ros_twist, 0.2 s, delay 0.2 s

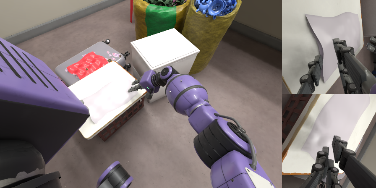R 526 398 373, -32 65 -69, -30 63 72, 4. L 240 485 368, 76 -4 -65, 65 -2 76, 30. Camera 257 51 984, 37 39 -84, 73 -68 0

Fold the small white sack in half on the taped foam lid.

right_twist: {linear: {x: 0.000, y: 0.000, z: -0.003}, angular: {x: 0.00, y: 0.00, z: 0.00}}
right_gripper: {position: 0.007}
left_twist: {linear: {x: 0.000, y: 0.000, z: 0.000}, angular: {x: 0.00, y: 0.00, z: 0.00}}
left_gripper: {position: 0.030}
